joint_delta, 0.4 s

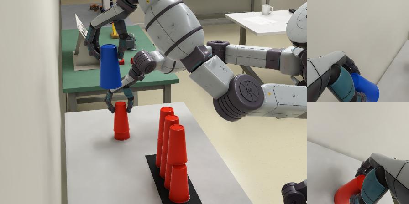R joints 122 37 -81 82 -123 70 -130, 960 -173 147, 1 0 -100, 100 -4 1, 51, tips 22 20 153, 30 91 154, 5 91 154. L joints 138 33 -48 63 63 -101 13, 909 301 557, 0 0 -100, -99 14 0, 51, tips 21 -20 153, 30 -91 154, 6 -91 154. Torso joints 273. Base. Camera 657 1653 964, 7 -92 -39, -100 -7 -2

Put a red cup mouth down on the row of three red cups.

R559491526485547556462485t500506499i500496499m500498499 L500500500500500500500485t500494500i500502500m500503499 B500500500
